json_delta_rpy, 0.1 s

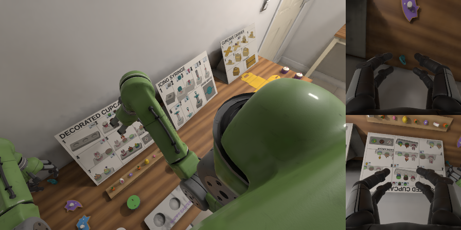R 474 -170 297, 42 6 -91, -13 99 0, 56, tips 18 -36 147, 18 36 147, -18 36 147, -18 -36 147. L 604 202 97, -2 0 -100, -26 97 0, 45, tips 19 31 147, 18 -31 147, -18 -31 147, -18 30 147. Base. Camera 91 -50 804, 45 -42 -79, -67 -74 0

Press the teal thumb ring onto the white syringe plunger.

{"right": {"grip": 0.45}, "left": {"position": {"x": 0.3, "y": 0.1, "z": -4.9}}}
